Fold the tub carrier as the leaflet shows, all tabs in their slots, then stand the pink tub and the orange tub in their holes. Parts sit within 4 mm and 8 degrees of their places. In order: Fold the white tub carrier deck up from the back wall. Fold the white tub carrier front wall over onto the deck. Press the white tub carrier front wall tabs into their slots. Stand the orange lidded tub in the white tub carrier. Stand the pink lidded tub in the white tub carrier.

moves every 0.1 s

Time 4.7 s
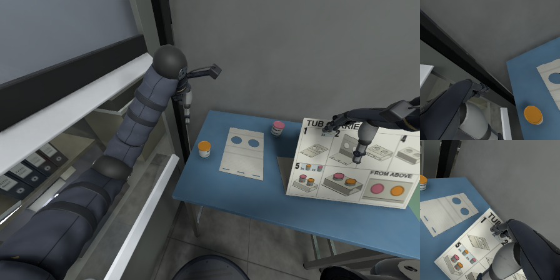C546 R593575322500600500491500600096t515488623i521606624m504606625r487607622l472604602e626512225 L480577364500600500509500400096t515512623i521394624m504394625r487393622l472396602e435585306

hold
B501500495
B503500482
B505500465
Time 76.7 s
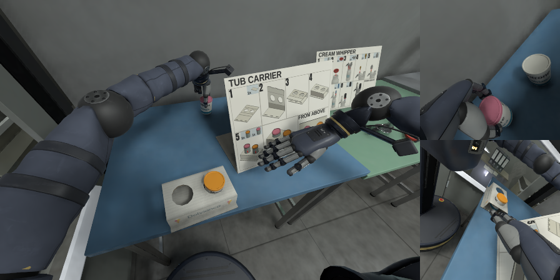C546 R562591312498600500401498487030t555604574i527644597m504653602r482645598l460623585e635542258 L496590403500600500497500400048t515485624i524422626m506423625r490458556l478458551e448544312

L496464480500499500500
L493464469500498500500
L492468460500498500500
L491470456500498500500
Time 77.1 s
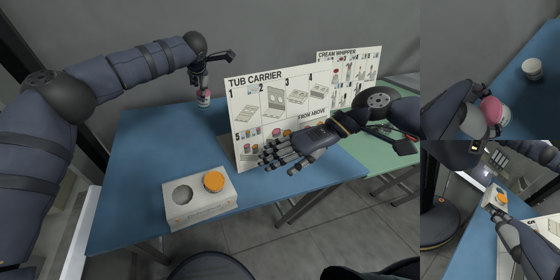C546 R562591313498600500401498487030t555604574i527644597m504653602r482645598l460623585e635542258 L494575391500600501499501400048t515485624i524422626m506423625r490458556l478458551e434534310

L492471454499497500500e467475487
L493473452499496500500e472475486
L494477451499496500500e476479486
L495483450499494500500e480482487
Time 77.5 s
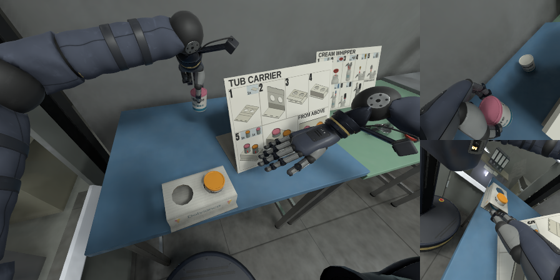C546 R562591313498600500401498487030t555604574i527644597m504653602r482645598l460623585e635542258 L490563368500600501505501400048t515485624i524422626m506423625r490458556l478458551e421524304

L496487449499492500500e484484488
L496491448498491500500e487484488
L496494448498490500500e490486489
L495497448499489500500e493486490
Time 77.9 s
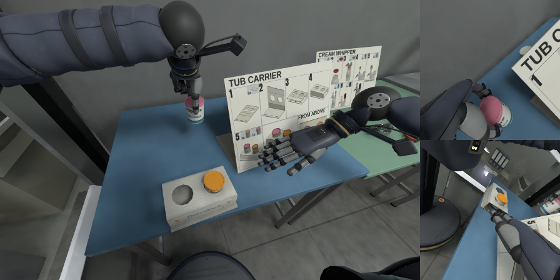C546 R562591313498600500401498487030t555604574i527644597m504653602r482645598l460623585e635542258 L489560348501600501517501401048t515485624i524422626m506423625r490458556l478458551e415517299

L495500447499487500500e497486491
L495504447499486500500e501487493
L495507447499485501500e506481490
L495511448499484501500e511468483
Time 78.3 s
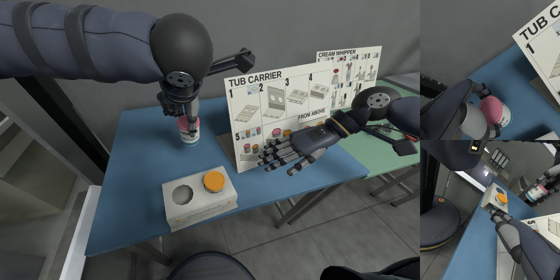C546 R562591313498600500401498487030t555604574i527644597m504653602r482645598l460623585e635542258 L486561325501600501537501407048t515485624i524422626m506423625r490458556l478458551e414511295

L494514449498482500500e515466481
L493516451498481500500e517469482
L492519455499482500500e520474484
L492523460499483500500e521484492
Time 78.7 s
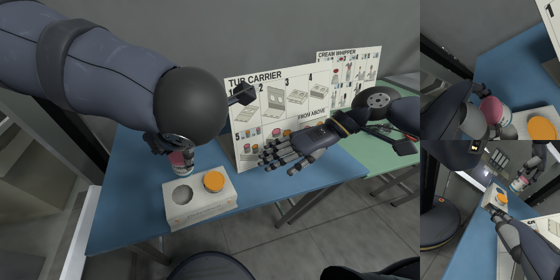C546 R562591313498600500401498487030t555604574i527644597m504653602r482645598l460623585e635542258 L482569303501600501562501422048t515485624i524422626m506423625r490458556l478458551e421497287

L494525466499485500500
L497524479499490500500
L499520492
L500512499
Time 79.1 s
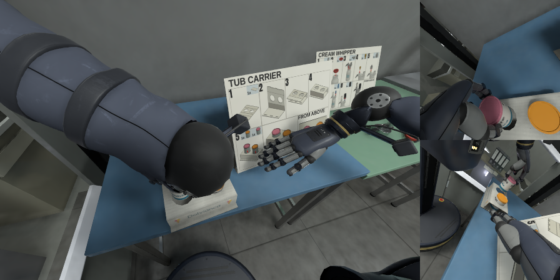C546 R562591313498600500401498487030t555604574i527644597m504653602r482645598l460623585e635542258 L481578295501600501571500430048t515485624i524422626m506423625r490458556l478458551e428496289

L500504500499500500500
hold
hold
L500501499
L500502499
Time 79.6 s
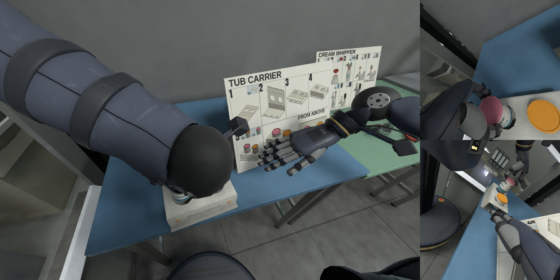C546 R562591313498600500401498487030t555604574i527644597m504653602r482645598l460623585e635542258 L481580295501600500571500430048t515485624i524422626m506423625r490458556l478458551e429497289

L500505500
L500507500
L500507500
L500507500t502482497r500499500l500500499
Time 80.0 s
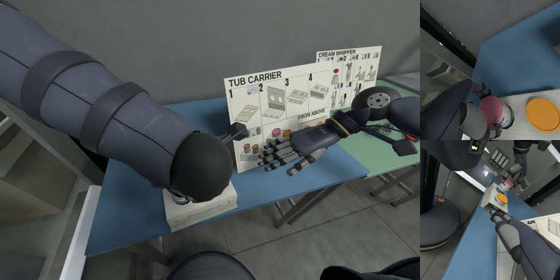C546 R562591313498600500401498487030t555604574i527644597m504653602r482645598l460623585e635542258 L481583295500600500571500430048t515485624i524422626m506423625r490458556l478458551e430498290

L500509499
L500511498
L500513499
L500515500
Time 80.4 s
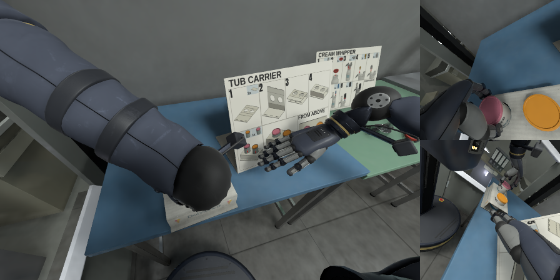C546 R562591313498600500401498487030t555604574i527644597m504653602r482645598l460623585e635542258 L481588295501600500571500429048t516485624i524422626m506423625r490457556l478458551e432500293

L500515500
L500514500
L500510499
L500507499
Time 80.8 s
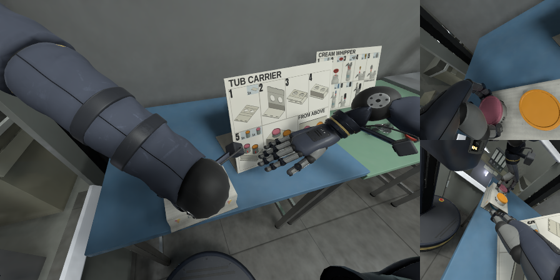C546 R562591313498600500401498487030t555604574i527644597m504653602r482645598l460623585e635542258 L481593294500600500571500429048t516485624i524422626m506423625r490457556l478458551e435503295

hold
L499501500
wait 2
Lt500491499i499504499m500505499
Lt500499500i500500501m500500501
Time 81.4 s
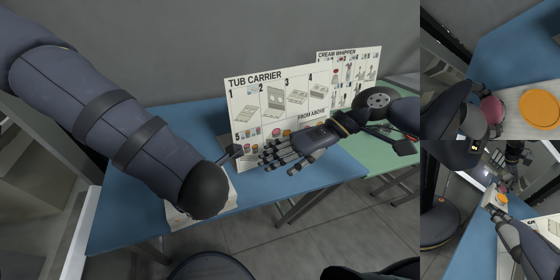C546 R562591313498600500401498487030t555604574i527644597m504653602r482645598l460623585e635542258 L481594294500600501571500429048t516486624i524423625m506423625r490457556l478458551e436503296

Lt500501500i500498500m500498500
Lt500502500i500497500m500497500
Lt500503500i500496500m500496500
Lt500507500i500491500m500491500r500501502l500501501
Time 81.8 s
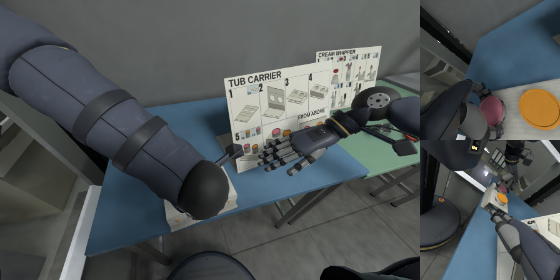C546 R562591313498600500401498487030t555604574i527644597m504653602r482645598l460623585e635542258 L481594294500600500571500429053t516489624i524421625m506421625r490457556l478458551e436503296

Lt499510500i500484500m500484500r500503503l501502505
Li500483499m500484500r500502506l501501504
Li500488499m500487500r500501504l501502504
Li500499500l500501504
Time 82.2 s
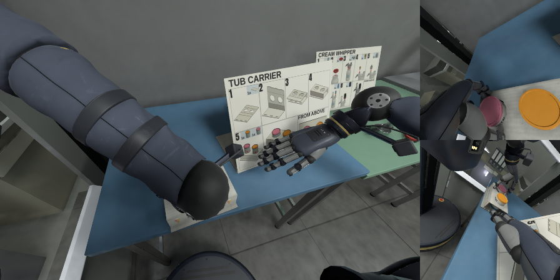C546 R562591313498600500401498487030t555604574i527644597m504653602r482645598l460623585e635542258 L481594294500600500571500429080t515498624i524403625m506405625r490460562l479461556e436503296

L500496500i500504501r500500502l500501504
L500487500i500505500r500500502l500499503
L500477501i500503500m500504500r500500502l501500502
L499469502m500506500r500500502
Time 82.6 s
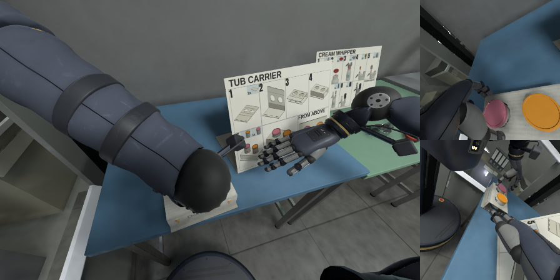C546 R562591313498600500401498487030t555604574i527644597m504653602r482645598l460623585e635542258 L481587295501600500571500429078t515499624i524408625m506404625r490460564l479461559e433501293

L497464508m500506500r500500502
L495463518r500500502
L494467523
L494474523
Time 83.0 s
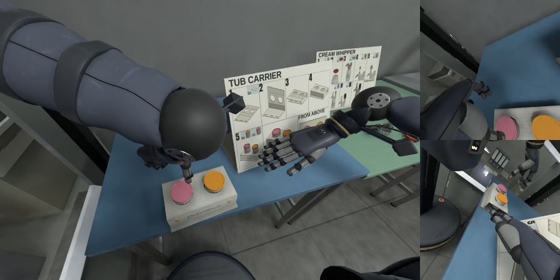C546 R562591313498600500401498487030t555604574i527644597m504653602r482645598l460623585e635542258 L479572302501600500571499430076t515499624i524408625m506408625r490460566l479461560e423497287

L496484516
L498493507
hold
hold
hold
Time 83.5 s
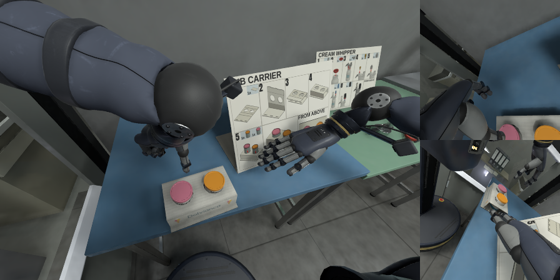C546 R562591313498600500401498487030t555604574i527644597m504653602r482645598l460623585e635542258 L478569305501600500571500430076t515499624i524408625m506408625r490460566l479461560e420497286

hold
hold
L500501500
hold
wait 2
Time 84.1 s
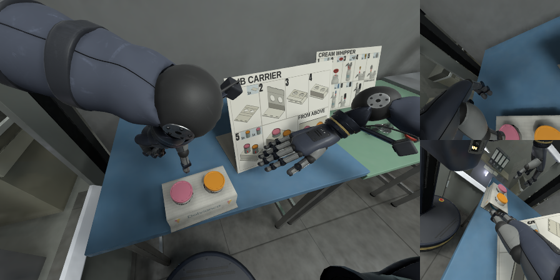C546 R562591313498600500401498487030t555604574i527644597m504653602r482645598l460623585e635542258 L478569305500600500571500430076t515499624i524408625m506408625r490460566l479461560e420497286

hold
hold
hold
hold
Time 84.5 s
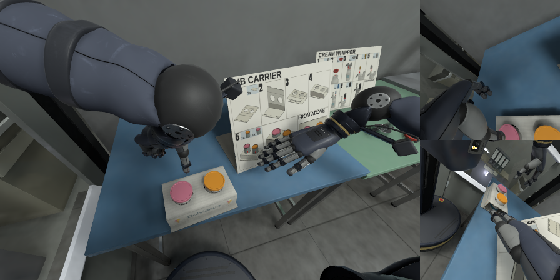C546 R562591313498600500401498487030t555604574i527644597m504653602r482645598l460623585e635542258 L478569305500600500571500430076t515499624i524408625m506408625r490460566l479461560e420497286

hold
hold
hold
hold
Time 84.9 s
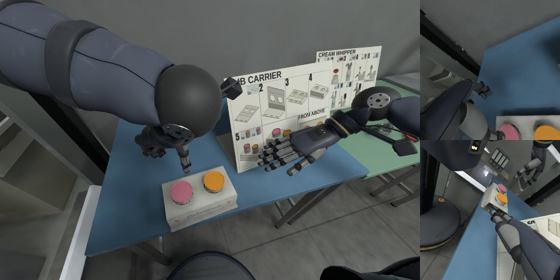C546 R562591313498600500401498487030t555604574i527644597m504653602r482645598l460623585e635542258 L478569305500600500571500430076t515499624i524408625m506408625r490460566l479461560e420497286

done
